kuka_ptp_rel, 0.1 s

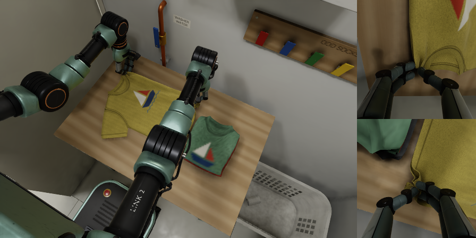R joints 59 -8 33 -3 -99 -111, 647 -154 836, -12 0 -99, -46 89 6, 0, tips 0 -4 141, 12 6 144, -12 8 145. L joints 53 -6 43 -3 -101 7, 645 180 829, -8 0 -100, -100 -4 8, 4, tips 0 11 144, 12 -11 146, -12 -11 146. Torso joints 677. Base. Camera 242 -287 1608, 36 18 -91, 48 -88 2

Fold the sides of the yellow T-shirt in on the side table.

R: PTP_REL {A1 0.03, A2 -0.01, A3 -0.05, A4 -0.01, A5 0.02, A6 0.01}
R: GRIP(0.6)
L: PTP_REL {A1 0.25, A2 0.08, A3 -0.39, A4 0.20, A5 0.25, A6 0.01}
L: GRIP(22.3)
L: SET_middle({middle_x 0.0, middle_y -1.1, middle_z 0.1})
